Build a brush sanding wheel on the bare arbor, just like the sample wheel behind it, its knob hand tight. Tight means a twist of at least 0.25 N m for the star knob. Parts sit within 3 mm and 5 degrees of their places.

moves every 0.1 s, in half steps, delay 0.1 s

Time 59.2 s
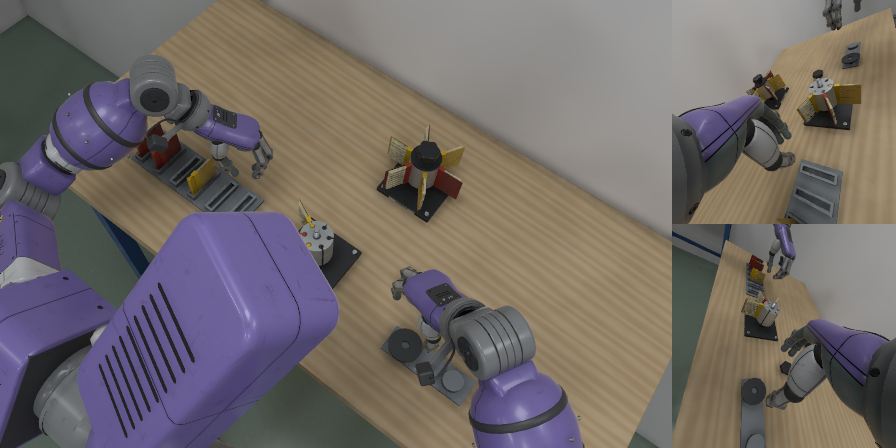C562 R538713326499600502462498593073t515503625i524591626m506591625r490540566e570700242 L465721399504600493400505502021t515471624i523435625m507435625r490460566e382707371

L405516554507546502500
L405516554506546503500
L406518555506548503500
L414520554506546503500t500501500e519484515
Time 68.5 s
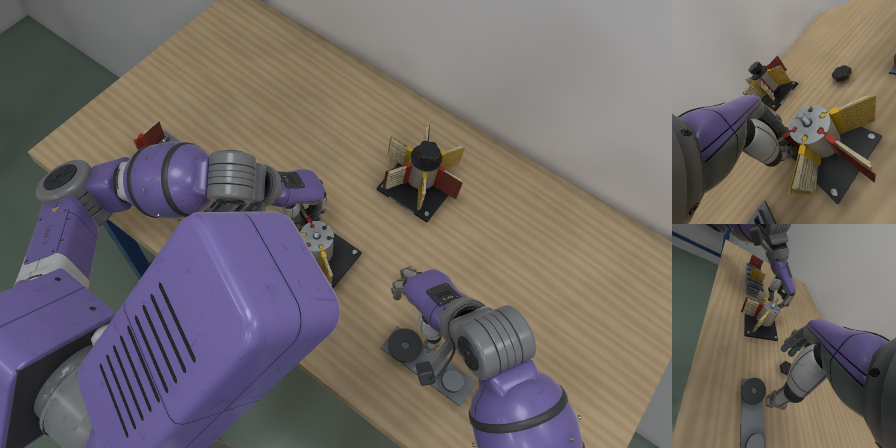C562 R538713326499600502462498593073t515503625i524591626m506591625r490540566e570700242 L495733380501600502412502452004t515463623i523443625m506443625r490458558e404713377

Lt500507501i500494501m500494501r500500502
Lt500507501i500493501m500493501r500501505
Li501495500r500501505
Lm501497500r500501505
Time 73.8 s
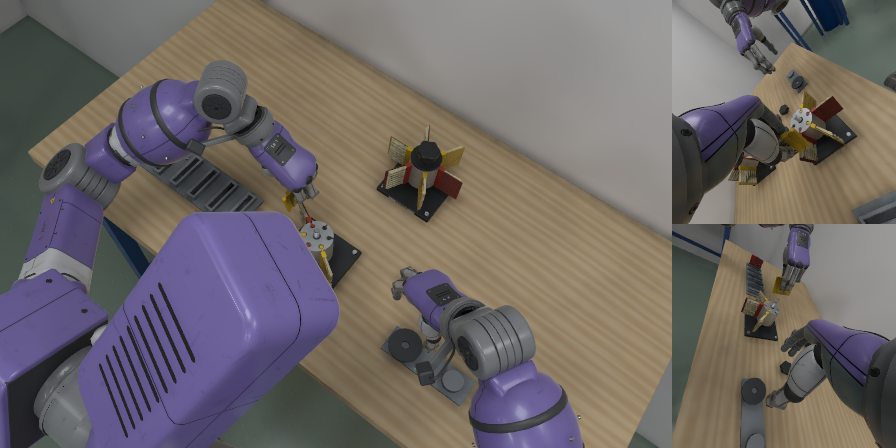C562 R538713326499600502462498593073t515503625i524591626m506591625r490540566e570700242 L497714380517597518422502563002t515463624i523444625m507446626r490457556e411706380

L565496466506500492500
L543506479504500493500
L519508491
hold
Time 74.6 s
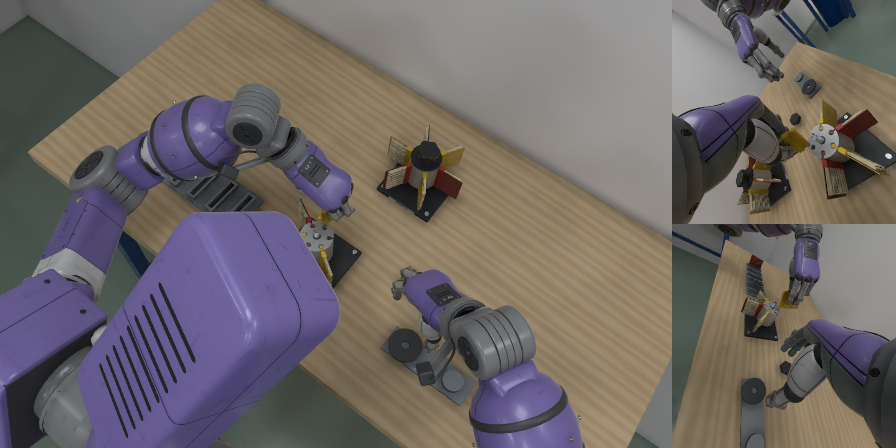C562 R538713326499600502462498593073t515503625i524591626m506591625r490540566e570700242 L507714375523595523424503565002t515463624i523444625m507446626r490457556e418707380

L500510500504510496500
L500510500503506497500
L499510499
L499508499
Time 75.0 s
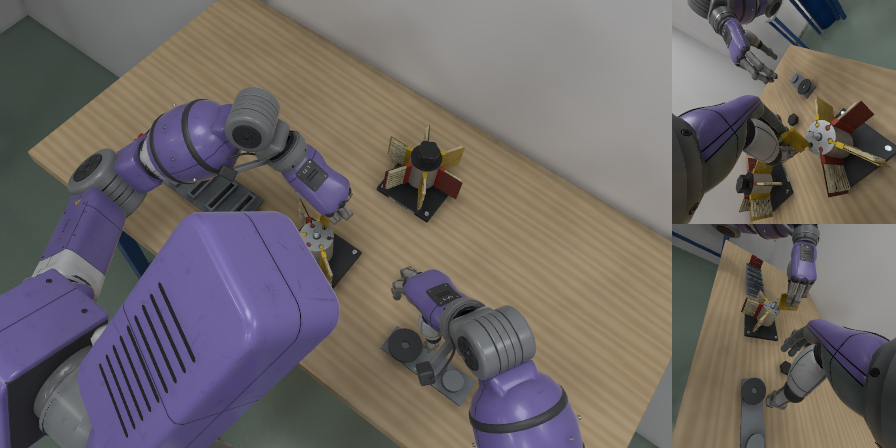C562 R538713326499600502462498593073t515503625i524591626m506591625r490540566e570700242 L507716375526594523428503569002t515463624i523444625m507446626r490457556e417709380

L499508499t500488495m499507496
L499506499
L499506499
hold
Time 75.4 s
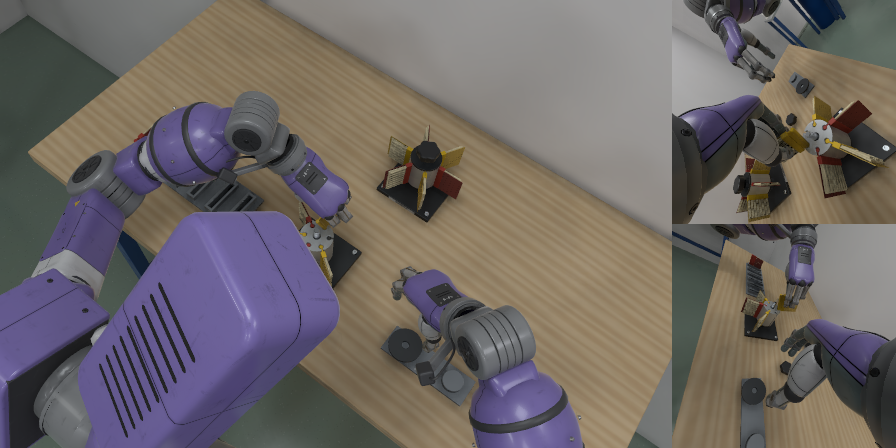C562 R538713326499600502462498593073t515503625i524591626m506591625r490540566e570700242 L507718374526594524428503569002t515463624i523445625m506447625r490457556e416709379

hold
hold
L503504506491502508500
L507508510481502515500
L510510513475502518500
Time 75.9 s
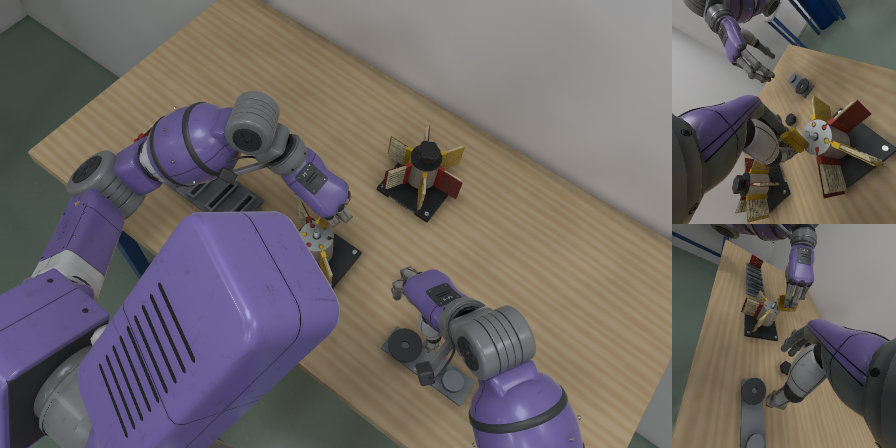C562 R538713326499600502462498593073t515503625i524591626m506591625r490540566e570700242 L507718375522595520428503569002t515463624i523445625m506447625r490457556e419709380

L511510512475502518500
L510514510477502519500
L510520510478500518500
L508530509484500515500
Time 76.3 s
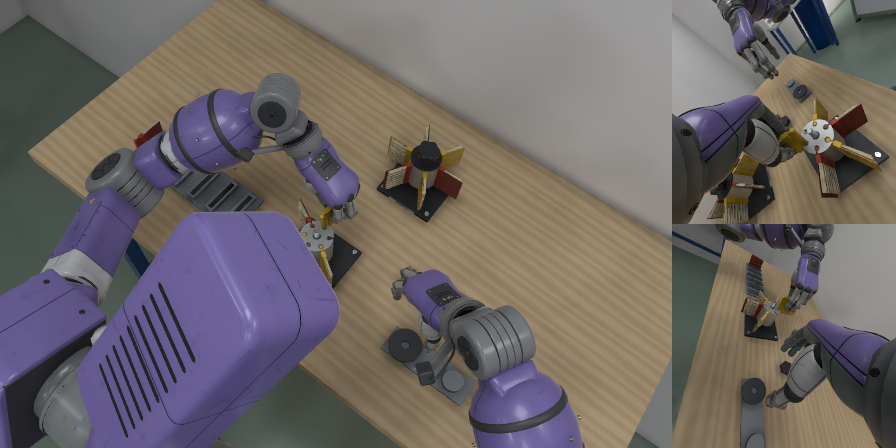C562 R538713326499600502462498593073t515503625i524591626m506591625r490540566e570700242 L509721377509600502428505570002t515463624i523445625m506447625r490457556e427707379

L507538507490500510500
L503548503
L499552501499496501500
L494540505500482500500
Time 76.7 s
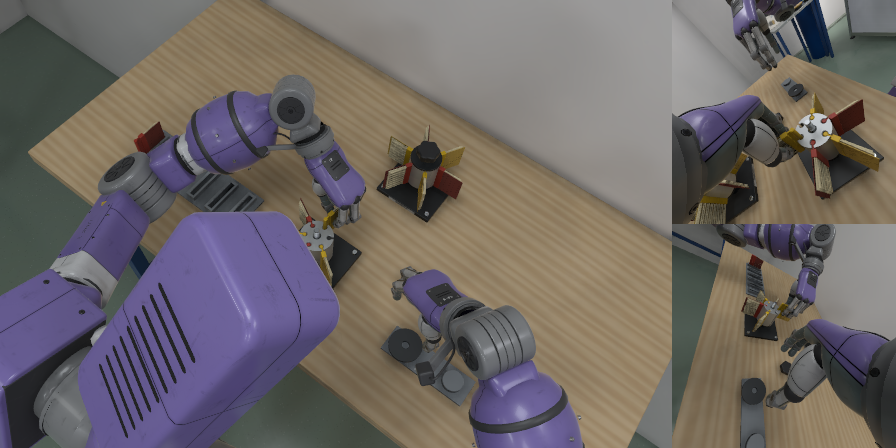C562 R538713326499600502462498593073t515503625i524591626m506591625r490540566e570700242 L509730377504600495428506569000t515462623i523446625m506447625r490457556e428711378

L488522508500468500500e453512500
L481508512501454499500
L477502511501446499500t501491498
L476502509500442500500i500504499
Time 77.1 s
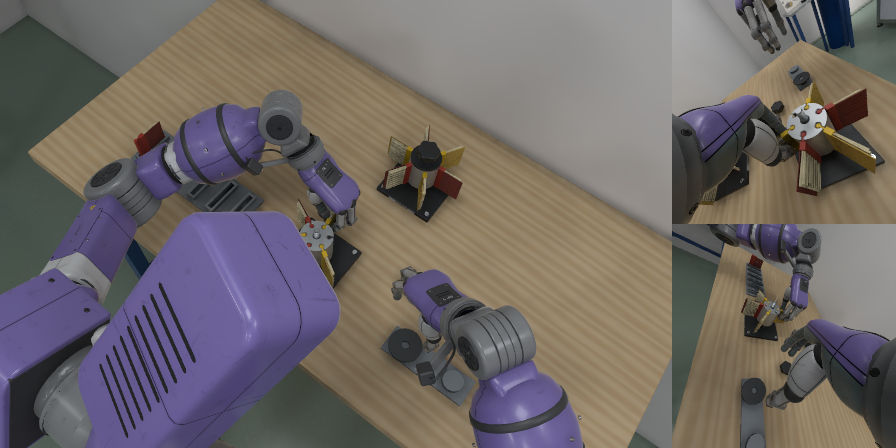C562 R538713326499600502462498593073t515503625i524591626m506591625r490540566e570700242 L507734379505600497413506548000t516459622i523447624m506447625r490457556e417713378

L477502505499444499500m499505498
L476502501497442500500
L473502498499442501500t500491497
L475500496500442500500i499504498m500506497
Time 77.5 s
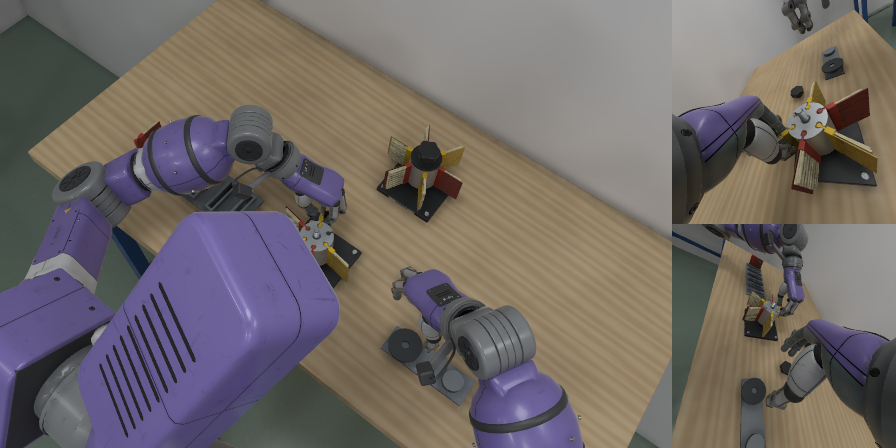C562 R538713326499600502462498593073t515503625i524591626m506591625r490540566e570700242 L502734381506600499401506509000t516458623i523447625m506447625r490457556e406714377

L476500495500444500500i499505498
L478500494499444501500
L479500492499450501500t500494498i500503499m500504498
L487500495500468500500t500498499i500501499m500500499r500500501
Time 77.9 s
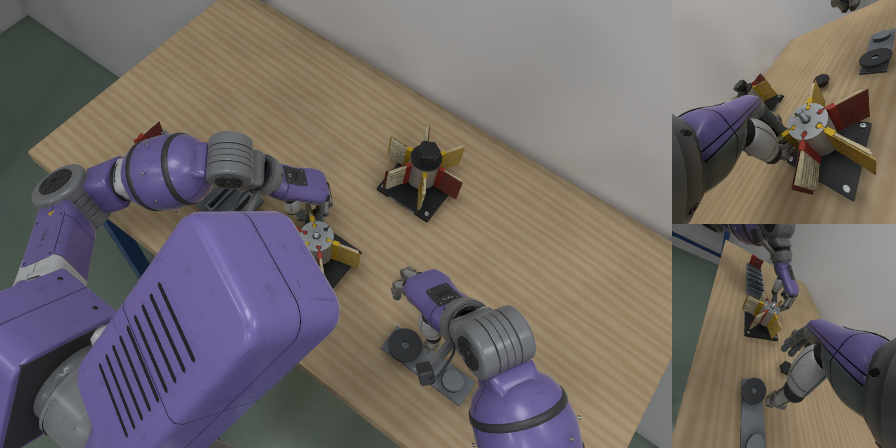C562 R538713326499600502462498593073t515503625i524591626m506591625r490540566e570700242 L497733380506600501405506469000t516459623i523447625m506447625r490457556e401715376

Lt500501500i500499500m500498500r500501502
Lt500502500i500498500m500497500
L501500499t500503500i500497500m500496500
Lt500503500i500497500m500496500
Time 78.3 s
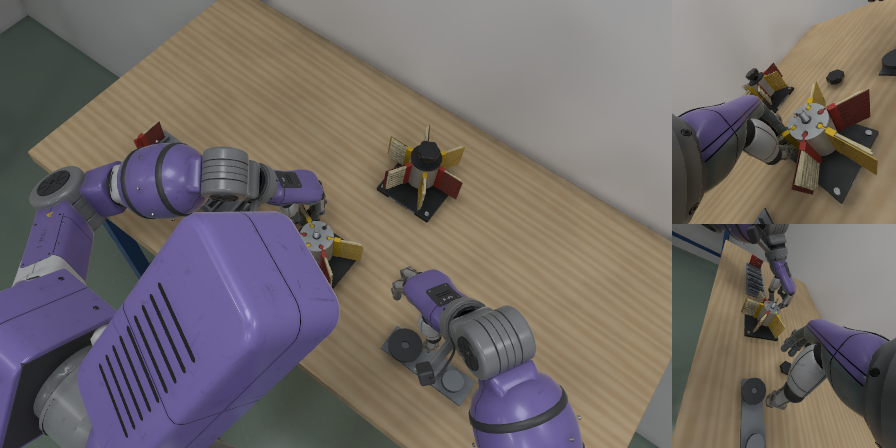C562 R538713326499600502462498593073t515503625i524591626m506591625r490540566e570700242 L496733380506600502409506460001t516461624i523445625m506444625r490458558e401715375

Lt500506500i500493500m500494500r500500501
Lt500509501i500490501m500492501r500501504
Li500493501r500501505
Lm500497500r500501505
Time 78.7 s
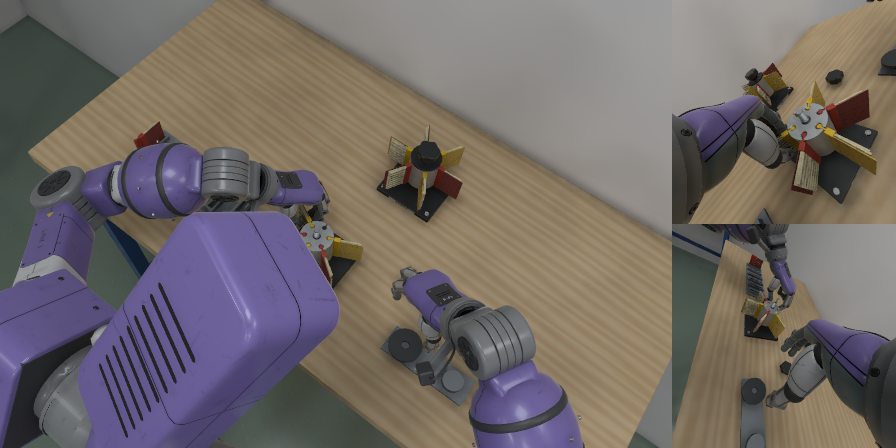C562 R538713326499600502462498593073t515503625i524591626m506591625r490540566e570700242 L496733380506600502409506460017t515468624i523436625m506436625r490459560e401715375

L500494500r500501504
L500468500
L497440500r500500502
L487422507r500500501
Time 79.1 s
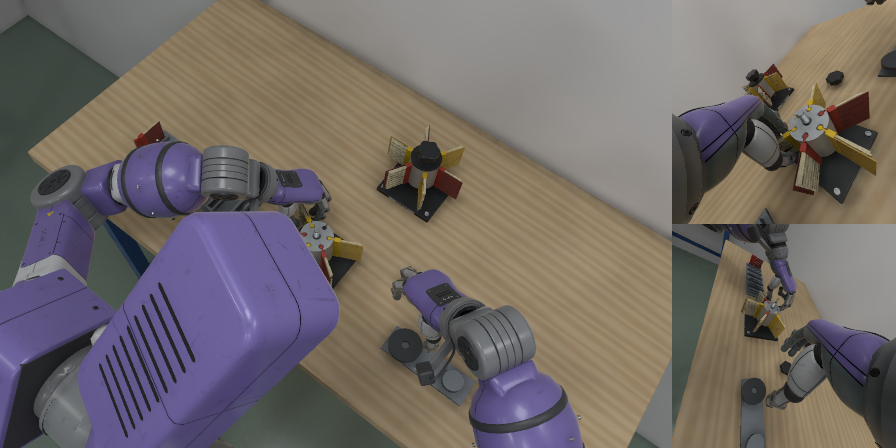C562 R538713326499600502462498593073t515503625i524591626m506591625r490540566e570700242 L496729380506600502409506460021t515471624i523434625m506435625r490460565e403713377

L473422518499502501500
L452450534499516501500
L434478543500532503500
L418502553500540503500
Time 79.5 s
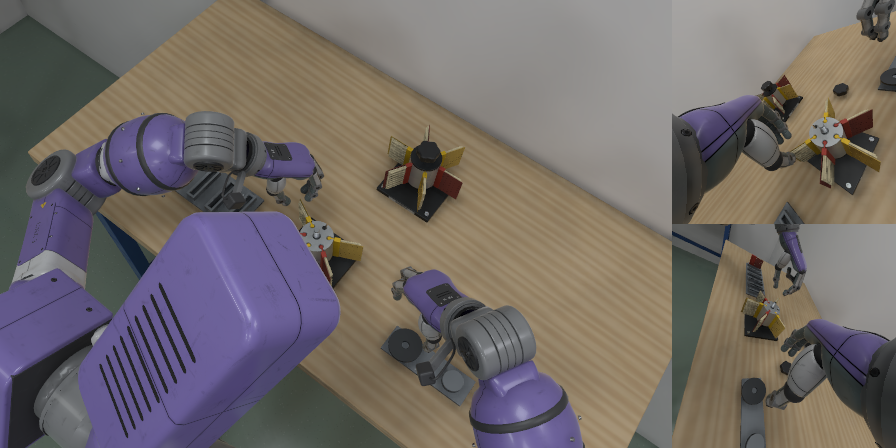C562 R538713326499600502462498593073t515503625i524591626m506591625r490540566e570700242 L489717384505600501406505467021t515471624i523434625m506435625r490460566e396706377

L408510560501540501500
L403514564501540501500
L402512562501540501500
L403514564500540503500
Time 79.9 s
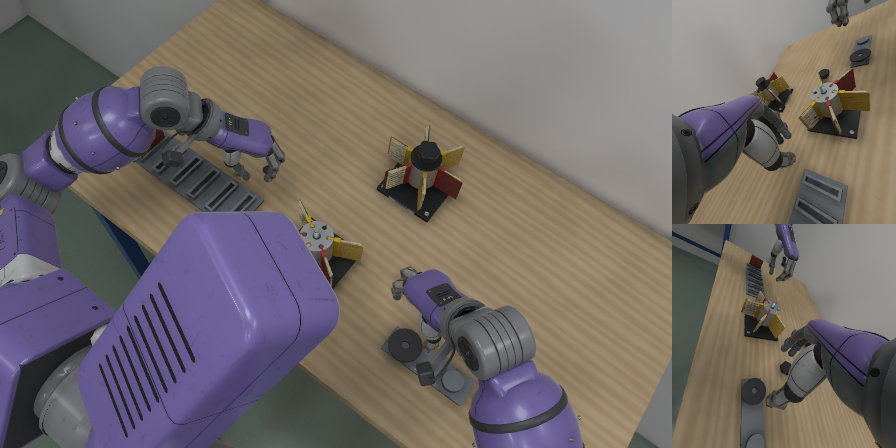C562 R538713326499600502462498593073t515503625i524591626m506591625r490540566e570700242 L470718396505600500400505495021t515471624i523434625m506435625r490460566e381703372

L403520564501540504500
L401522564501540504500e486490494
L399522565501540504500e499490501
L402520562501538504500
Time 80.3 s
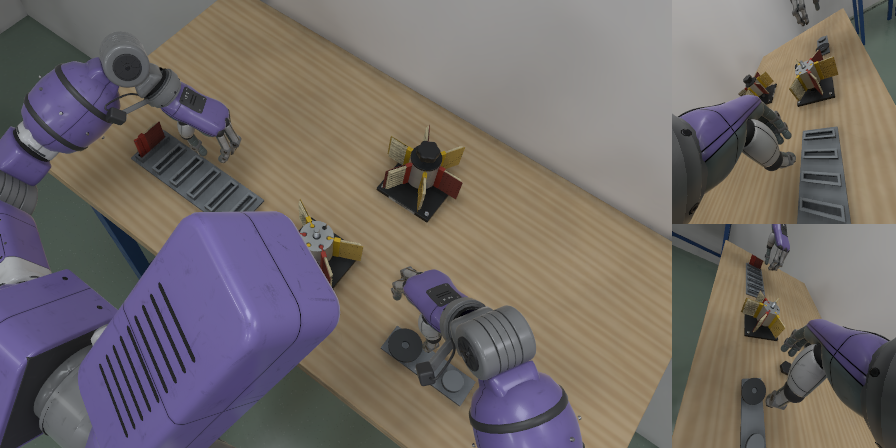C562 R538713326499600502462498593073t515503625i524591626m506591625r490540566e570700242 L449722410503600500403503524021t515471624i523434625m506435625r490460566e377700371

L408520560501538504500
L406516558501540504500
L409514555501540504500e545478527
L427518545501532504500e538470522
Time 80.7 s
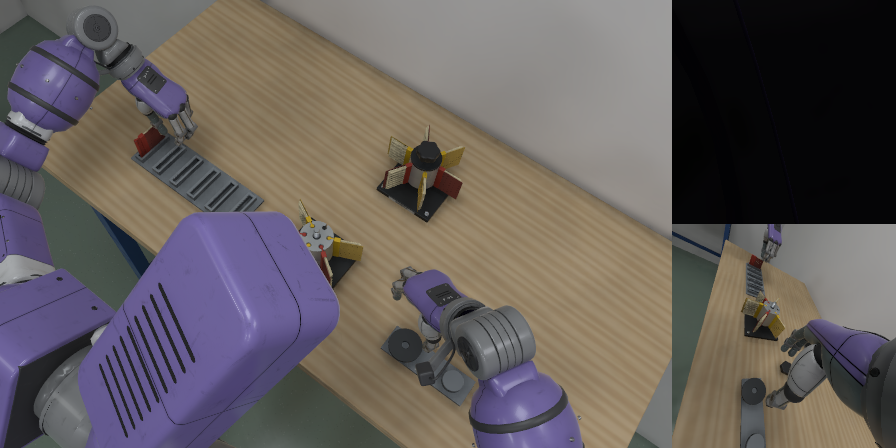C562 R538713326499600502462498593073t515503625i524591626m506591625r490540566e570700242 L429726422503600499413503549021t515471624i523434625m506435625r490460566e384699375

L444526534503524506500e528470518
L468544519e513490507
L490560507501504504500
L500560500
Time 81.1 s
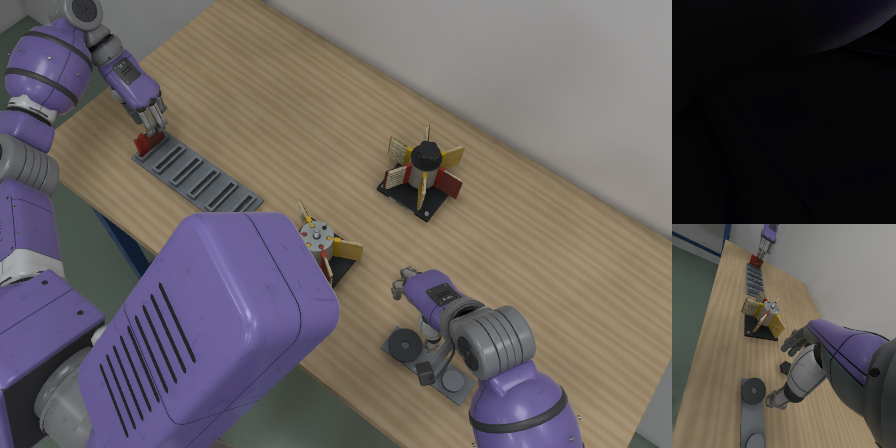C562 R538713326499600502462498593073t515503625i524591626m506591625r490540566e570700242 L419733428501600500420501561021t515471624i523434625m506435625r490460566e387696377

L501544499
L501522499
hold
hold
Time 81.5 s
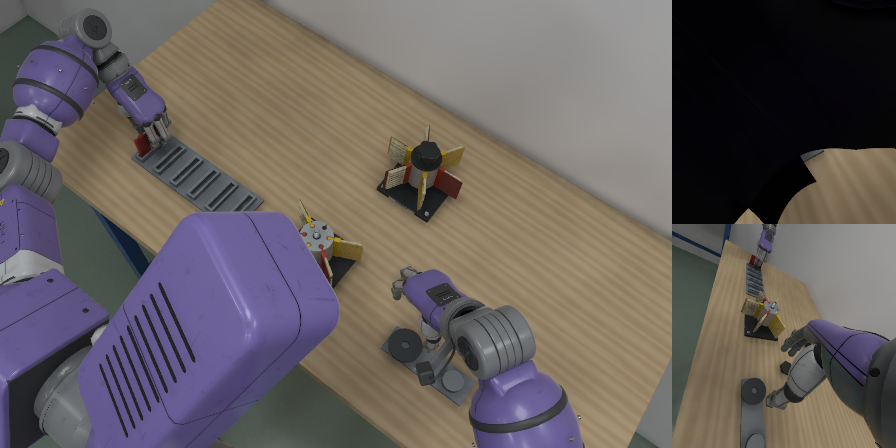C562 R538713326499600502462498593073t515503625i524591626m506591625r490540566e570700242 L419741428500600500421500561021t515471624i523434625m506435625r490460566e387699376

hold
L501500499t500495500i500505500m500505500
L503500497
Lt500495500i500505500m500505500
L501500499500502500500t500495500i500505500m500505500
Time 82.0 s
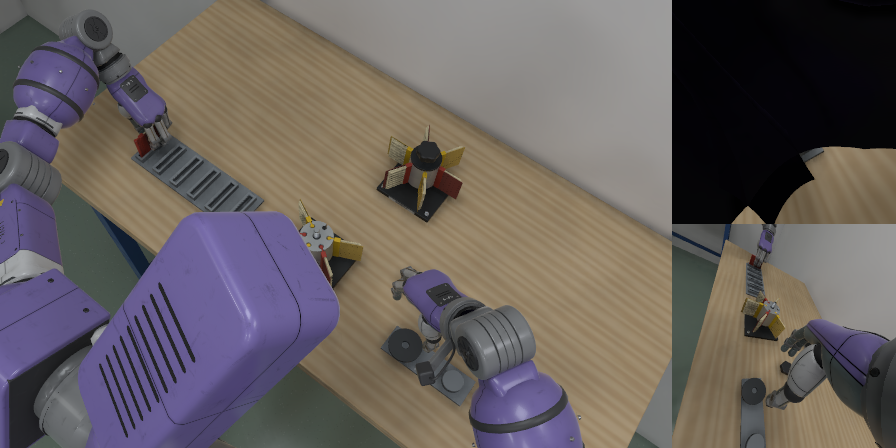C562 R538713326499600502462498593073t515503625i524591626m506591625r490540566e570700242 L420740427500600500421500561013t515467625i523439626m506439625r490460566e386699376

Lt499495500i500505500m500505500
Lt499495500i500506500m500505500
L500496500i500506500m500505500
L500490500t500497499i500502499m500501499
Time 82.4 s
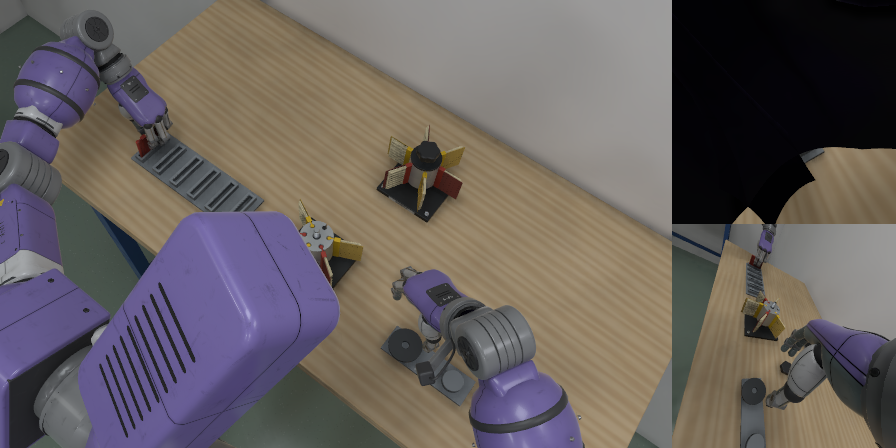C562 R538713326499600502462498593073t515503625i524591626m506591625r490540566e570700242 L420740427500600500421500562004t515464625i524444626m507444626r490460566e386699376

L499472501t501491497i499503498m499503498r500500499
L500454500t502485495i499504498m499504497r500500497
L509434492t502485495i499506498m499506497
L525422482i499507498m500507497r500500497e490472498
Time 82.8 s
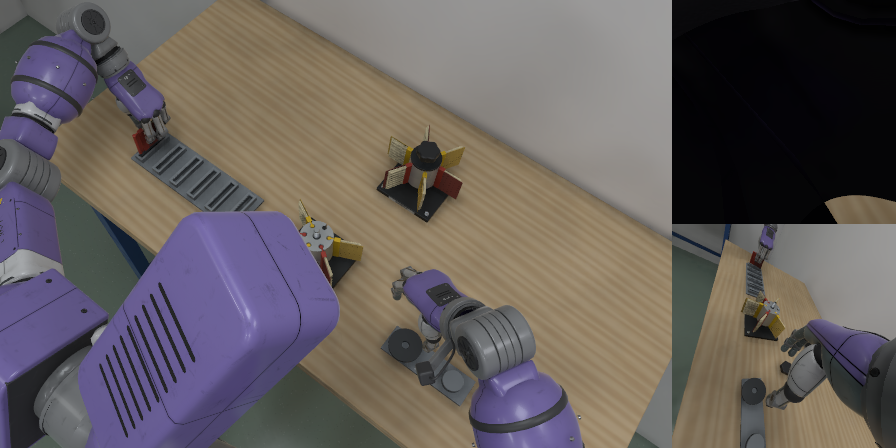C562 R538713326499600502462498593073t515503625i524591626m506591625r490540566e570700242 L420734427500600500421500562003t515462625i524444626m506444625r490460564e386696376

L553438466503500497500r500500497e476478492
L578464451507502493500i498507497
L592482440509502492500t501486495r500500497
L598484438507502490500
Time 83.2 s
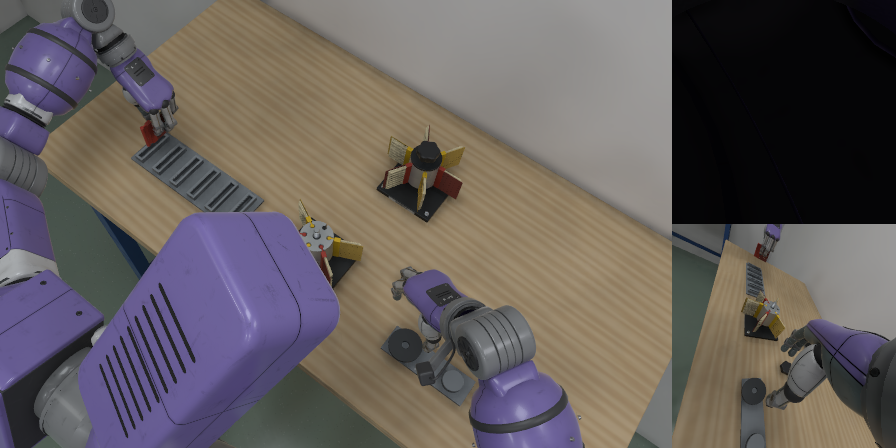C562 R538713326499600502462498593073t515503625i524591626m506591625r490540566e570700242 L432722420502600504422499562002t515462625i524445625m507445625r490460561e381694374

L599486439506502489500i499506498r500499497
L599488439506502489500
L599488439507502490500
L598488440506502492500r500499499
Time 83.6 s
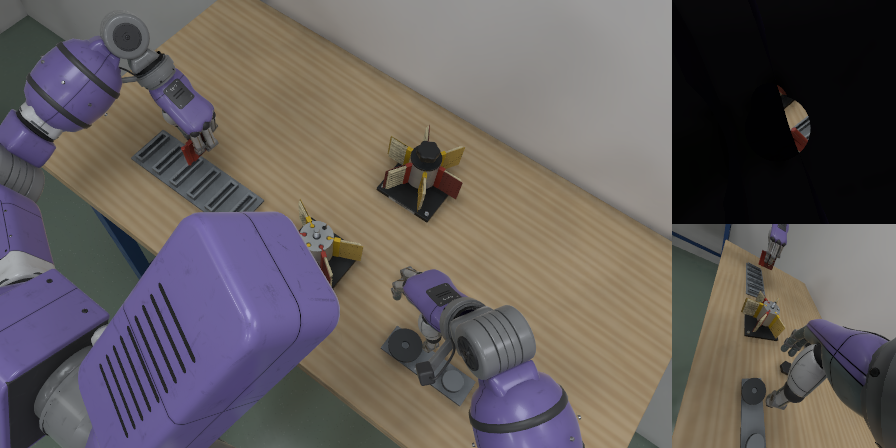C562 R538713326499600502462498593073t515503625i524591626m506591625r490540566e570700242 L453719407508599509422501563002t515462625i524444626m507445625r490459557e383697375

L599490439506504492500
L598490440507504490500
L599490439507502490500r500499499
L599488439507502490500
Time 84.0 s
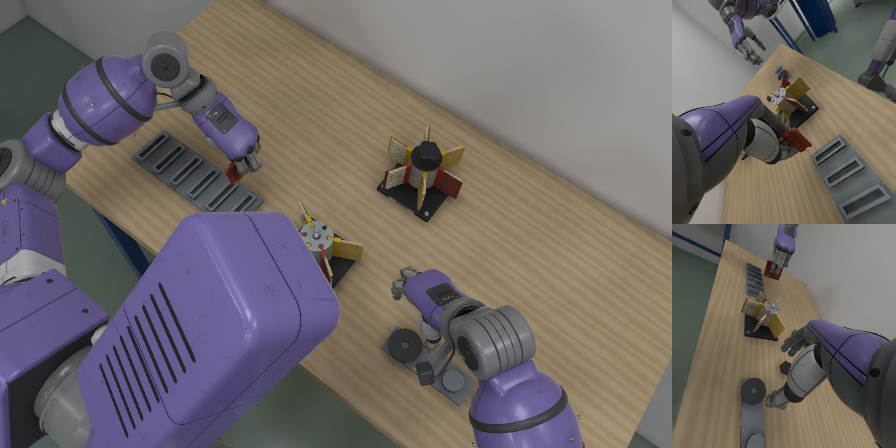C562 R538713326499600502462498593073t515503625i524591626m506591625r490540566e570700242 L473717395514598514424501565002t515462625i524444626m507445625r490458557e392700378

L598486440507502490500e559506516
L598486438507502490500
L601484438507502490500
L595484443507502493500
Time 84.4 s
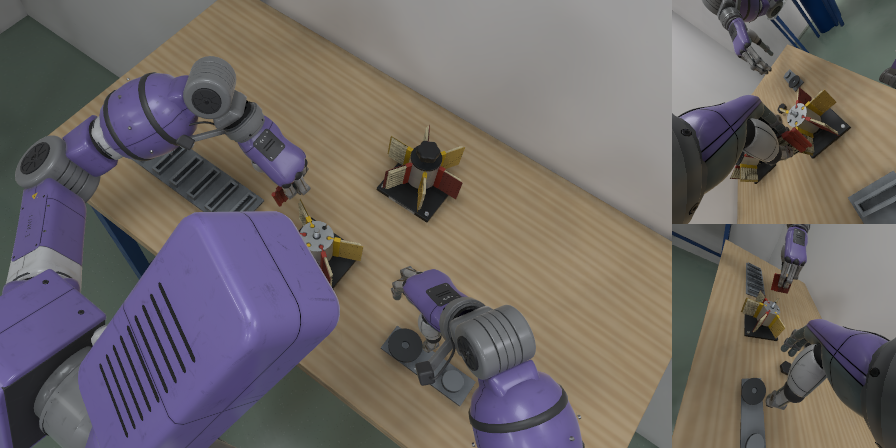C562 R538713326499600502462498593073t515503625i524591626m506591625r490540566e570700242 L494714382520596519425502566002t515462625i524444626m507445625r490457556e406701381

L573492461506502495500
L543506479503502494500
L517508492
hold
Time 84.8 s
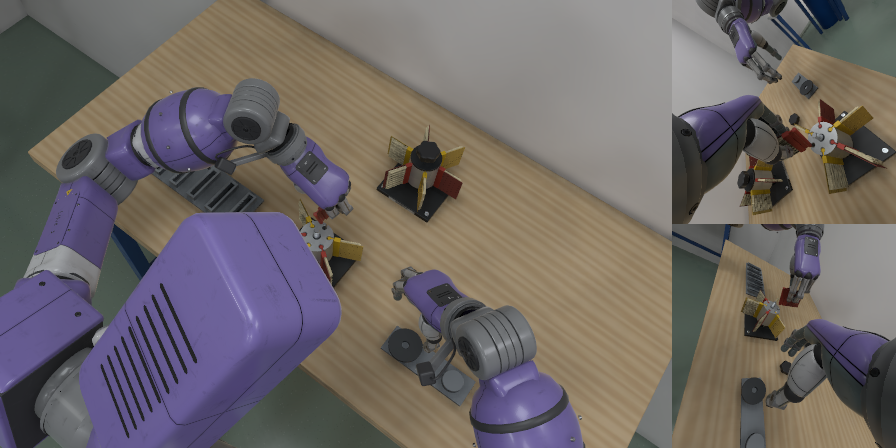C562 R538713326499600502462498593073t515503625i524591626m506591625r490540566e570700242 L507713375523595522426503567002t515462625i524444626m507445625r490457556e416702381

hold
hold
L499508501500494494500
L498514504499488490500
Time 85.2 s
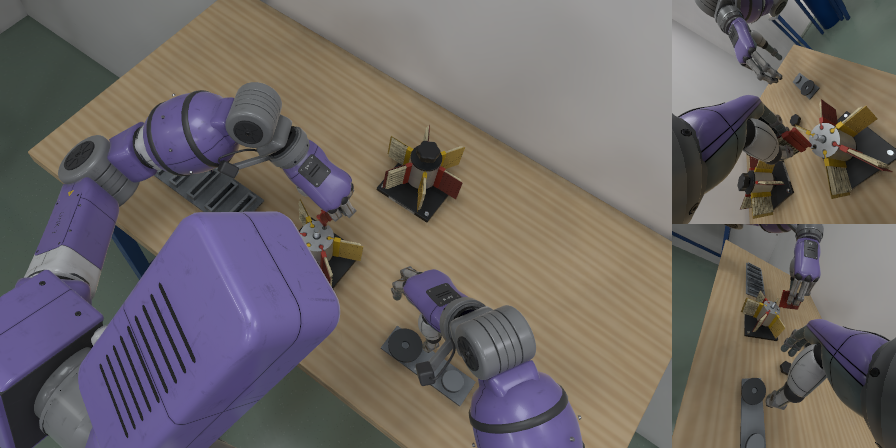C562 R538713326499600502462498593073t515503625i524591626m506591625r490540566e570700242 L508714375525594523425504566002t515462625i524444626m507445625r490457556e415703381

L498514504
L497510503
L497508500
L497508497
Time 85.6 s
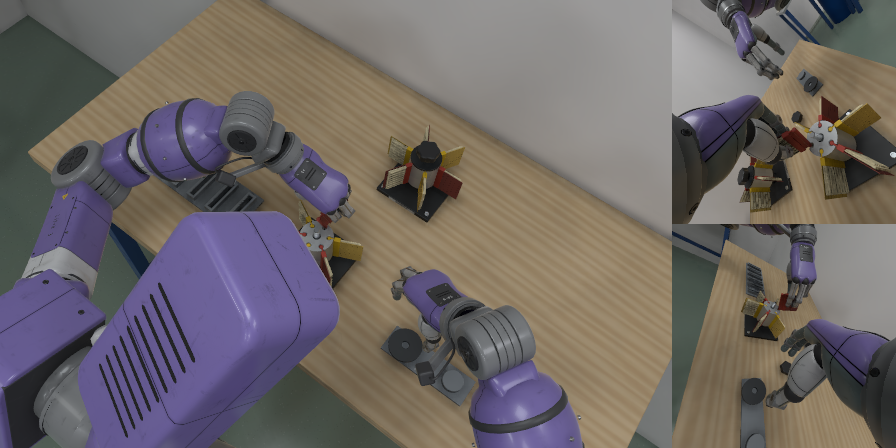C562 R538713326499600502462498593073t515503625i524591626m506591625r490540566e570700242 L507717375527594523423507563002t515462625i524444626m507445625r490457556e412705381

L499506499
L500506500
hold
hold
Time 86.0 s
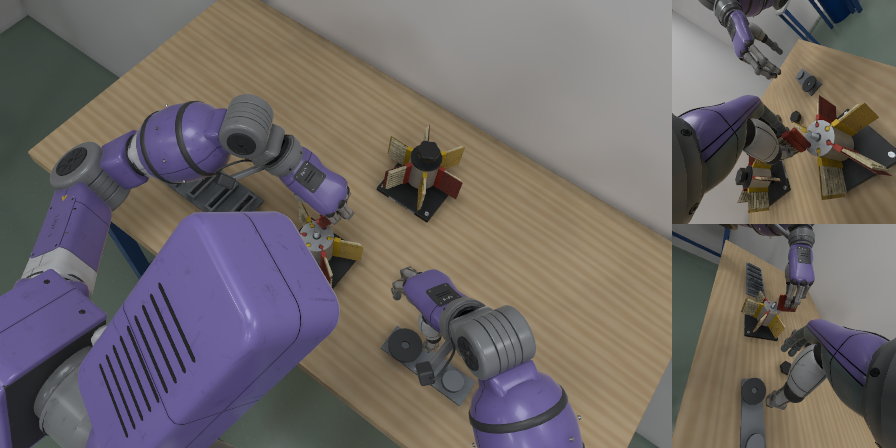C562 R538713326499600502462498593073t515503625i524591626m506591625r490540566e570700242 L507718375527593523423507563002t515462624i524445626m507444625r490457556e411705380

hold
L503504506491498505500
L507506510481498512500
L510508513477498516500t503487495
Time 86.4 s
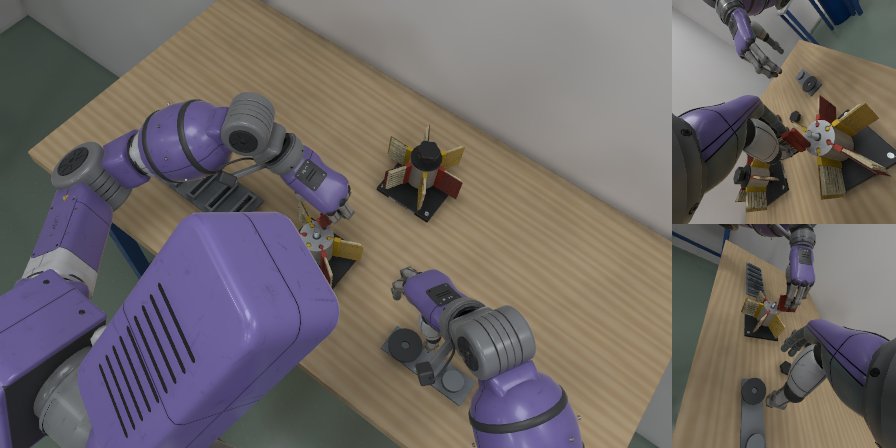C562 R538713326499600502462498593073t515503625i524591626m506591625r490540566e570700242 L507718376523596517422508562002t515462624i524445626m507445625r490457556e414705381

R500504500 L510510510477498516500
R499522499 L510514510478498515500
R499544499500498500500 L508518509480500516500
R500556500 L507526507484500515500
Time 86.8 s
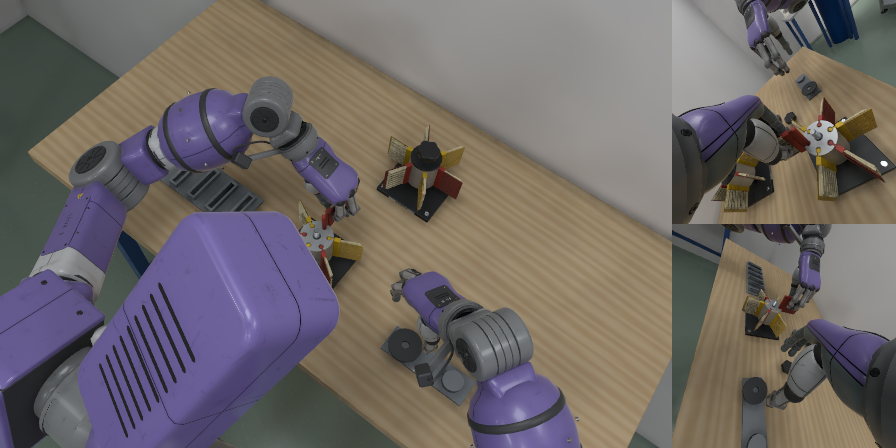C562 R538718326499600502462498592073t515503625i524591626m506591625r490540566e570702240 L509721377511599502420508560002t516462624i524445626m507445625r490457556e420705381

R501556499 L505532506488500511500
R501556499 L501542504491500505500e503510497
R501554499 L500546500497498503500
R503554500 L497542503500490500500
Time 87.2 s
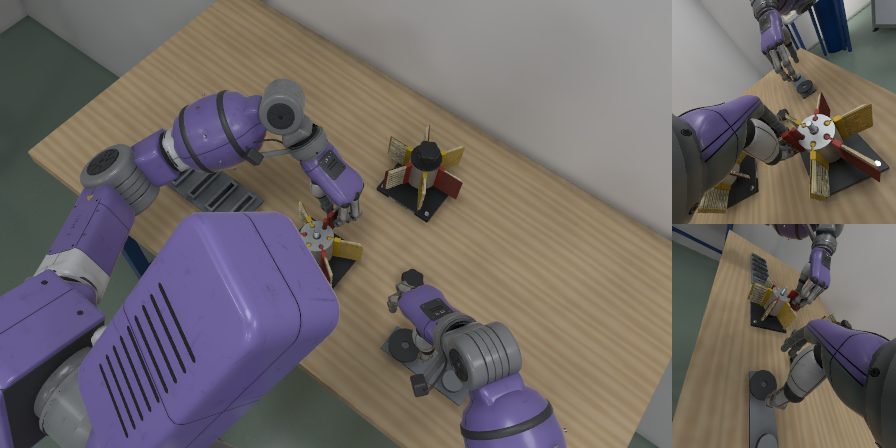C562 R538730326499600502461498592073t515503625i524591626m506591625r490540566e568705236 L509729378506600495420507559002t516462624i524445625m507445625r490457556e422707380

R503548500 L494532505501482499500
R501530501 L487518510501466499500
L483506511500452500500
L479502509500446500500t500490497
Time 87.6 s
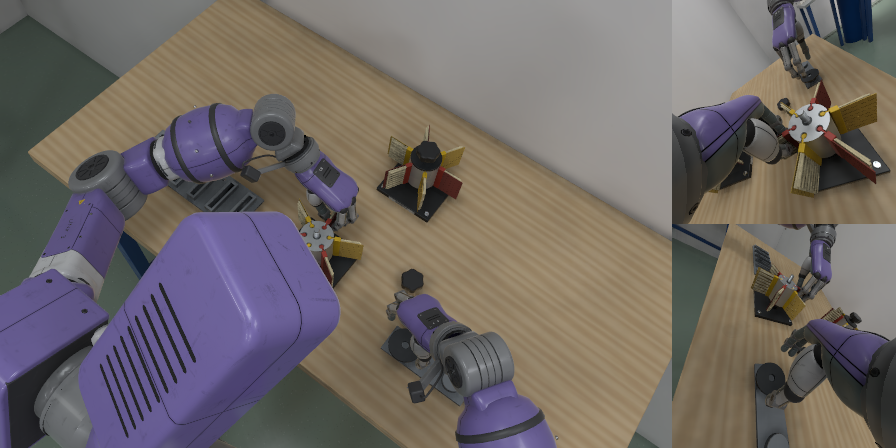C562 R539736326499600502461498592073t515503625i524591626m506591625r490540566e567708235 L507734380507600497409507540000t517458623i523447625m507446625r490457556e414709379

L476502506499446499500
L477500505499448499500t500491497
L479502504500454500500i499505498
L487502501500470500500
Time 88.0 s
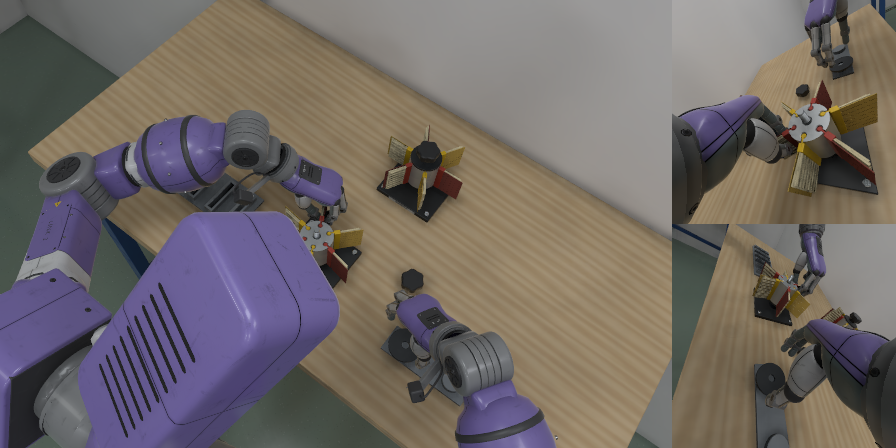C562 R539736326499600502461498592073t515503625i524591626m506591625r490540566e567708235 L502734381508600500400508504000t516459624i524446625m507445625r490457556e404709378

L494502500
hold
hold
R500520500497500500500 L496500501500500503500
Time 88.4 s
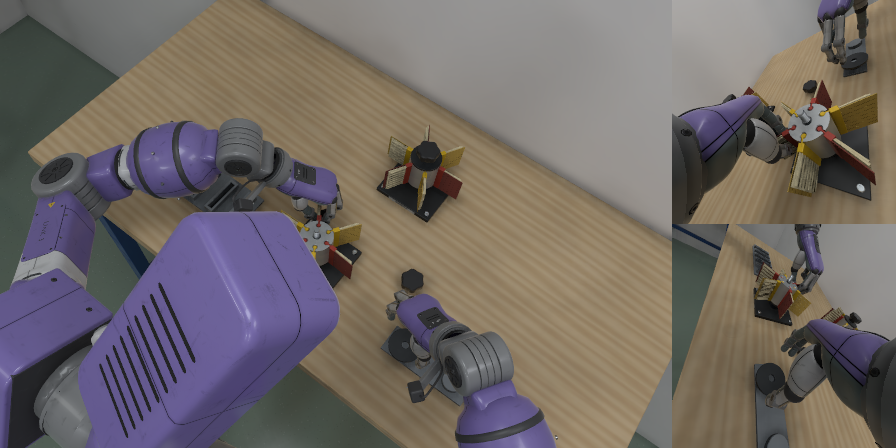C562 R539736326499600502461498592073t515503625i524591626m506591625r490540566e567708235 L502734381508600500400508499000t516459624i524446625m507446625r490457556e403709378

R497540500 L494500503
R497544500 L497500503500506503500
R499534499 L504500502501514501500
R500520500 L507500499500516500500
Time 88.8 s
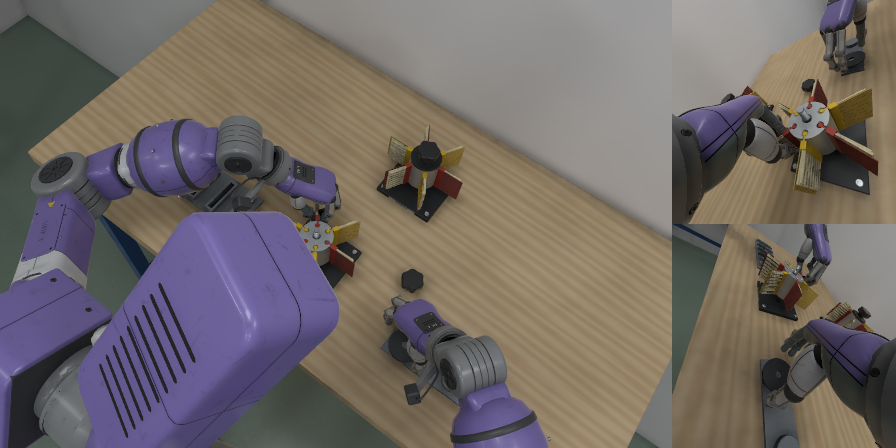C562 R538744326499600501461499592073t515503625i524591626m506591625r490540566e566710234 L501734381506600500400506503000t516458623i524446625m507446625r490457556e404709378

R500508500 L507500499500516500500t500493497i499504498m499504498
Lt500497499i500501499m500501499
L501500501t500499500i500499500m500499500
Lt501500500i500499500
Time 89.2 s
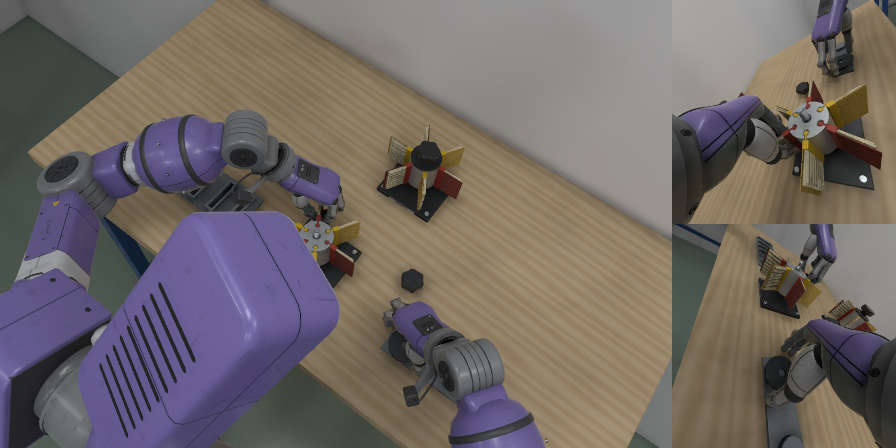C562 R538745326499600501461499592073t515503625i524591626m506591625r490540566e566711234 L502734381506600500401506510001t516461624i524444625m507444625r490457556e405709379

Lt500500499i500499500m500499500
L500500500t500501499i500499499m500499499
Lt500504499i500495499m500495499r500501502
Lt500510500i500491500m500491499r500501505
Lt499510501m500492500r500501505
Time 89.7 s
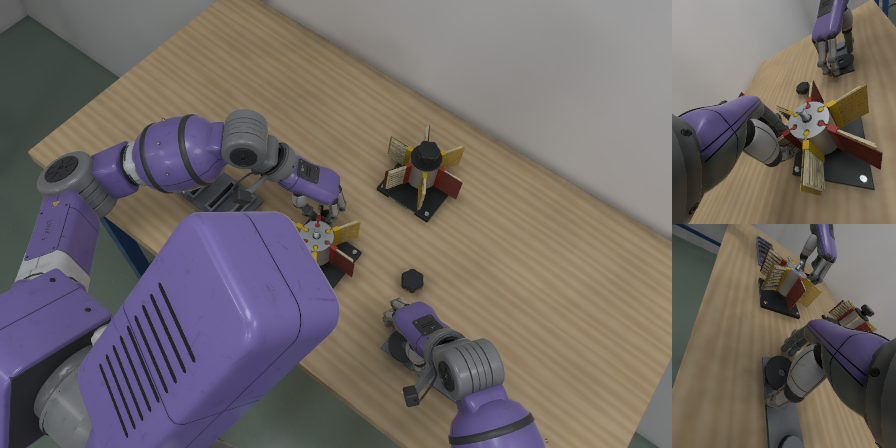C562 R538745326499600501461499592073t515503625i524591626m506591625r490540566e566711234 L502734381506600500401506510009t516464623i524441624m507440625r490458557e405709379

Lt499506501i500496501m500496501r500501506
Rt500501500i500498500m500497500 L500496500r500501505
R500502500t500507500i500492500m500492500 L500474500r500501504
R501504501503500500500t500510500i500489500m500488500 L500448500e510470510
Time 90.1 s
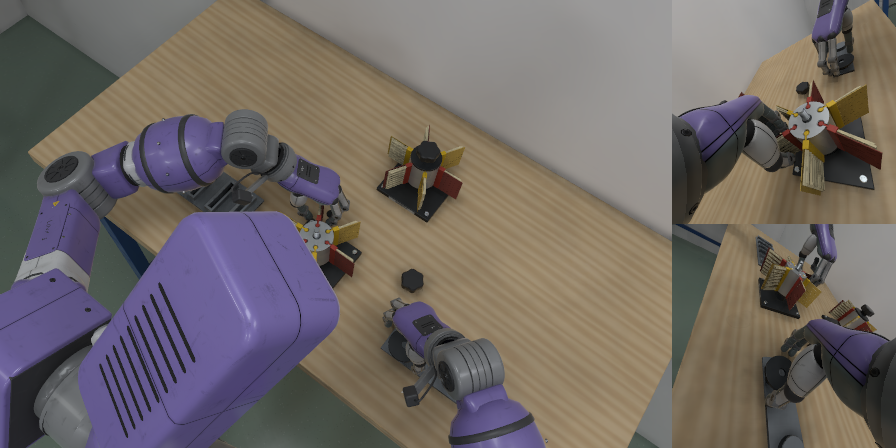C562 R538745326499600501461499592071t515504625i524590626m506590625r490540566e566711234 L502733381506600500401506510023t515472624i524434625m507434625r490459564e406708379

Rt500510500i500489500m500489500 L493424504
Rt500508500i500495500m500495500 L479420509
Rt500499500i500500499m500499500 L448438524499492501500
Rt500505499i500498499m500497499r500500499 L420466535500486503500
